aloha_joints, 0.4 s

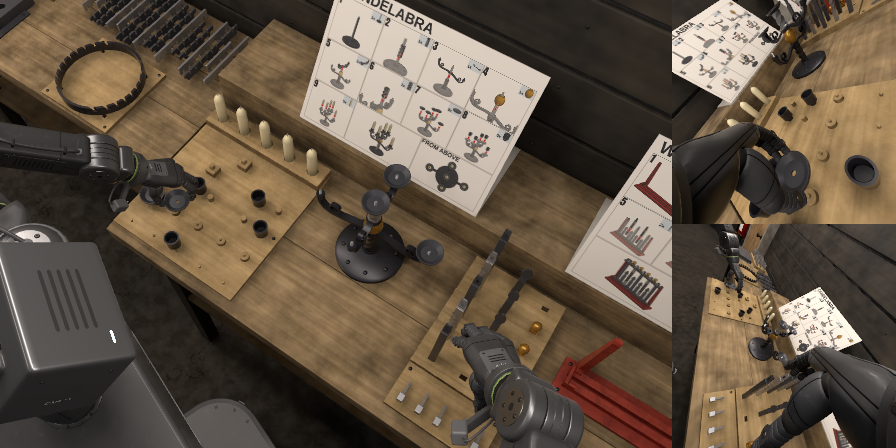R joints -41 118 44 110 130 -51 -35, 471 -225 324, 0 0 -100, 44 90 0, 81, tips 13 -10 103, 18 89 104, 3 89 105, -11 90 102, -24 88 86. L joints 75 108 -116 124 59 -18 13, 315 413 70, 0 0 -100, -96 28 0, 45, tips 13 -11 105, 20 -68 105, 5 -68 105, -8 -35 47, -18 -35 43. Torso joints 787. Base. Camera 188 -289 1190, 28 37 -89, 80 -59 1
[1.309, 1.885, -2.022, 2.158, 1.035, -0.314, 0.234, 0.56, 0.013, -0.011, 0.105, 0.020, -0.068, 0.105, 0.005, -0.068, 0.105, -0.008, -0.035, 0.047, -0.018, -0.035, 0.043, -0.709, 2.056, 0.768, 1.914, 2.266, -0.887, -0.608, 1.00, 0.013, -0.010, 0.103, 0.018, 0.089, 0.104, 0.003, 0.089, 0.105, -0.011, 0.090, 0.102, -0.024, 0.088, 0.086, 0.787, 0.000, 0.000, 0.000]

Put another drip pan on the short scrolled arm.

[1.495, 1.743, -1.980, 2.362, 0.769, -0.686, 0.748, 0.37, 0.015, -0.031, 0.101, 0.019, -0.058, 0.104, 0.005, -0.060, 0.104, -0.008, -0.036, 0.047, -0.018, -0.035, 0.043, -0.711, 2.057, 0.768, 1.912, 2.267, -0.886, -0.609, 1.00, 0.013, -0.010, 0.103, 0.018, 0.089, 0.104, 0.003, 0.089, 0.105, -0.011, 0.090, 0.102, -0.024, 0.088, 0.086, 0.787, 0.000, 0.000, 0.000]
